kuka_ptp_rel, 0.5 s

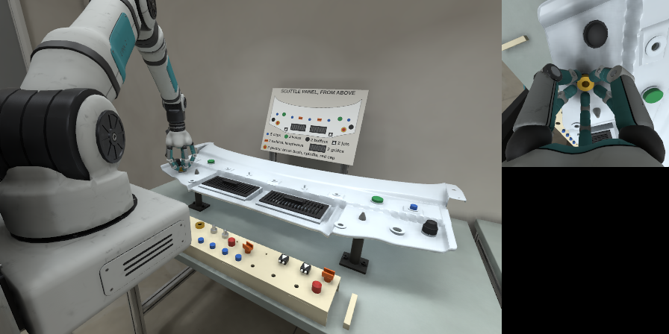R joints -36 45 84 0 47 109, 576 375 166, 6 4 -100, 30 -96 -2, 30, tips 0 -24 146, 22 -7 145, 13 18 145, -14 18 146, -22 -7 146. Torso joints 752. Base. Camera -66 -357 485, 80 50 -33, 53 -85 1

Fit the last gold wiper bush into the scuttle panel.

PTP_REL {A1 0.03, A2 -0.93, A3 0.17, A4 0.03, A5 0.76, A6 -0.05}
GRIP(36.7)
SET_thumb({thumb_x 0.0, thumb_y 1.3, thumb_z 0.0})
SET_index({index_x -1.2, index_y 0.7, index_z -0.3})
SET_ring({ring_x 0.8, ring_y -1.1, ring_z 0.4})
SET_little({little_x 0.9, little_y 0.7, little_z 0.3})
